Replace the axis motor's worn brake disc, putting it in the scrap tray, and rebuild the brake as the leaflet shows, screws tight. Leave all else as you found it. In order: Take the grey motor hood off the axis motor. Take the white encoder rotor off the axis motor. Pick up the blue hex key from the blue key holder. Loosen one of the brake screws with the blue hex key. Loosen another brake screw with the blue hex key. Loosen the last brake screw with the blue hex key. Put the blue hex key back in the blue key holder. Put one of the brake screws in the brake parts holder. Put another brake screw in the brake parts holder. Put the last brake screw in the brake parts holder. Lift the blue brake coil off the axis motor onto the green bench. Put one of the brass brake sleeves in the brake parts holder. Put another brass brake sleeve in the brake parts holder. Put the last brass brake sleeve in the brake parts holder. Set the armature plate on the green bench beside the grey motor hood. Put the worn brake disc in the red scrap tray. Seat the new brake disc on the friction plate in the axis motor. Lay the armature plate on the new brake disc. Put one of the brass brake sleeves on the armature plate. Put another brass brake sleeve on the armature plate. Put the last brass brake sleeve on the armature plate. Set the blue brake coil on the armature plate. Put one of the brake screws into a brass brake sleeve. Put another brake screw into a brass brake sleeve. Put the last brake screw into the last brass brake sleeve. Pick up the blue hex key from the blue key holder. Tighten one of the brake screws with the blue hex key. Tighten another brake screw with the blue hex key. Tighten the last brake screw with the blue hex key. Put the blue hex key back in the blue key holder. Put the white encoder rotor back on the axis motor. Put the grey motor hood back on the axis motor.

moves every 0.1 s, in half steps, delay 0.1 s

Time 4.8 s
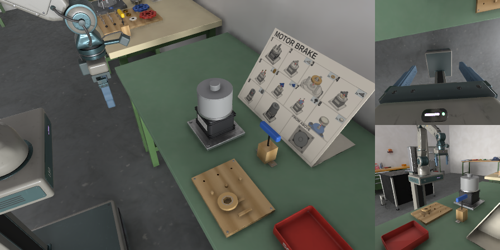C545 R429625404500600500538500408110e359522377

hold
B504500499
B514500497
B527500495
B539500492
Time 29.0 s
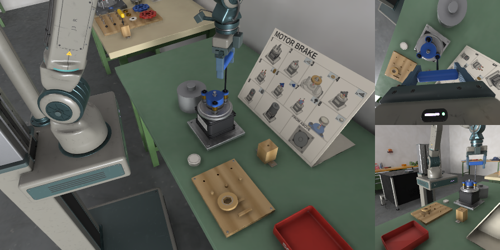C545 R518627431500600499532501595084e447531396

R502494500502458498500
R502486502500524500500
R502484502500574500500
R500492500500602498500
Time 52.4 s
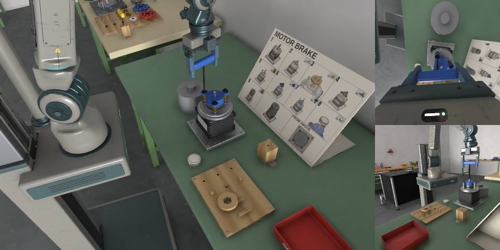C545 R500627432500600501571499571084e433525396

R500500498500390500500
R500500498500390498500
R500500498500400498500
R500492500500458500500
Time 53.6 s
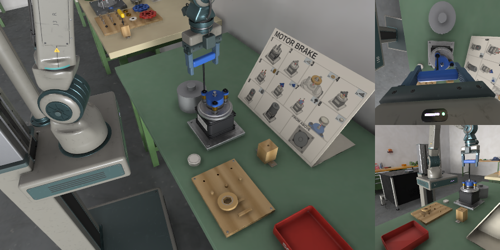C545 R500625431500600500588500547084e432525396

R500498500500614502500
R500500500500614500500
R500500500500614500500
R500500500500614500500
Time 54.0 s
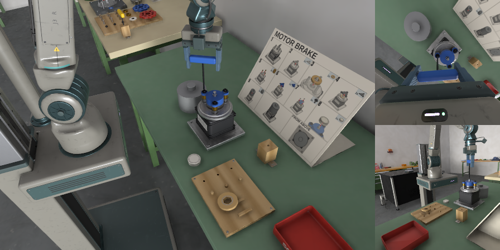C545 R500625432500600500593500464084e431525398

R500500500500614502500
R500498500500614502500
R502498500498616500500e502500500
R500500500498616500500
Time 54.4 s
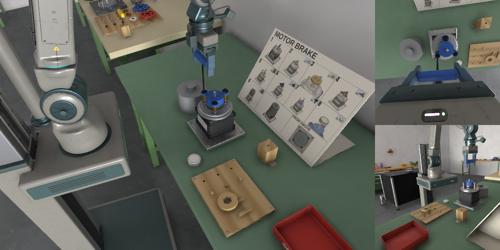C545 R500625432500600500534500406084e431525399

R500500498500614500500
R500500500500614500500
R500500500500614500500
R500500500500614500500
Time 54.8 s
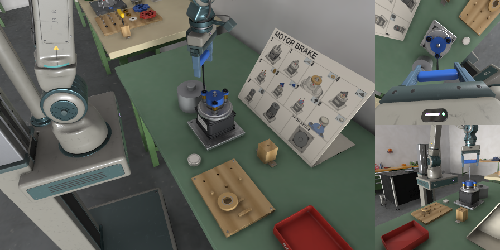C545 R500625432500600500450500413084e430525400

R500498500500614500500
R498498500500614500500
R498500500500616500500
R500502500500616500500
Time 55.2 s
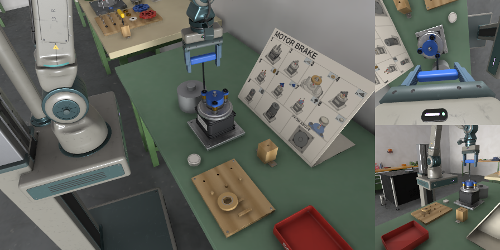C545 R500625432500600500402500481084e430525401

R500504500500606500500
R500508500500566500500
R500512498500524500500
R500510498
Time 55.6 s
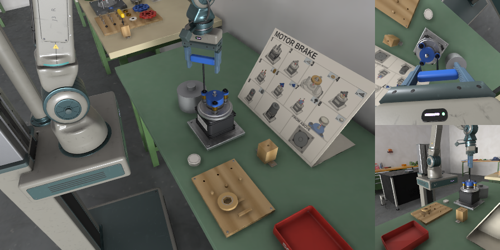C545 R500626432500600500409500542084e430525402

hold
hold
R500500500500450500500
R500502500500400500500
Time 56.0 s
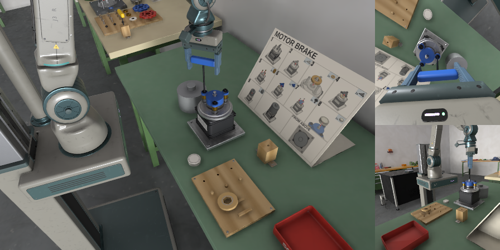C545 R500627432500600500408500538084e430525403

R500502500500382500500
R500502500500382500500
R500502500500382500500
R500502500502382500500
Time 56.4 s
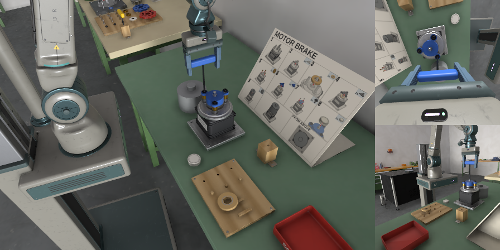C545 R500627432500600500411500454084e431525402

R500502500502380500500
R500502502500380500500
R498502502500382500500
R498502500500382500500
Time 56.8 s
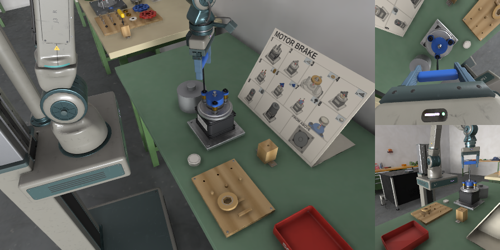C545 R500627432501600500481500402084e431525400

R498502500500380500500
R498502500500380502500
R500502500500380502500
R498502500500382500500
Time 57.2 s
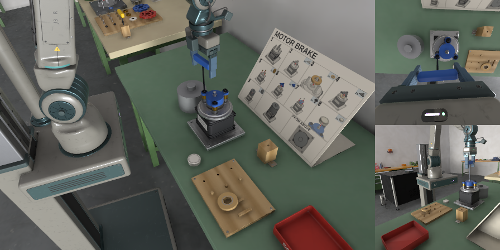C545 R500627432500600500565500424084e432525398

R498502500500382500500
R498502500500380500500
R500502498500380500500
R498502498500382500500
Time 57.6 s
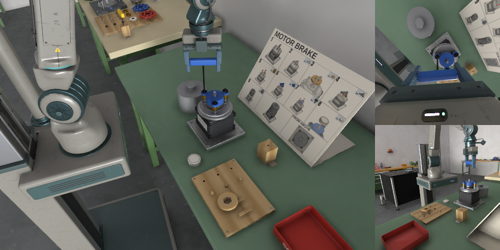C545 R500627432500600500600500504084e433525397

R500502498500382500500
R500502498500380500500
R500502500500380498500
R498500500500382498500
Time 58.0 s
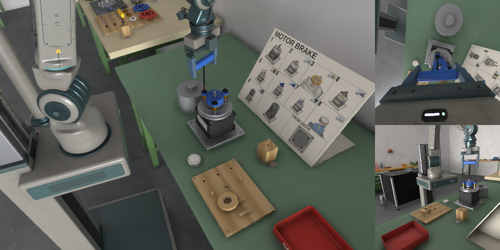C545 R500627432500600500559500580084e434525395

R500500500500382498500
R500500500500392498500
R500492500500452500500
R500484500500522500500
